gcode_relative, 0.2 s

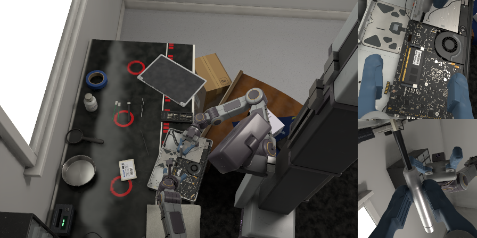R 369 -213 105, 32 95 -6, -95 32 1, 12. L 379 -94 109, -6 -71 -70, -100 9 0, 72. Base. Camera 301 486 1491, 7 -53 -85, -98 -20 4

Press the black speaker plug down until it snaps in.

T1 G91 G1 X7.8 Y-1.3 Z8.8 A-3.0 B3.6 C-2.9 S0.0
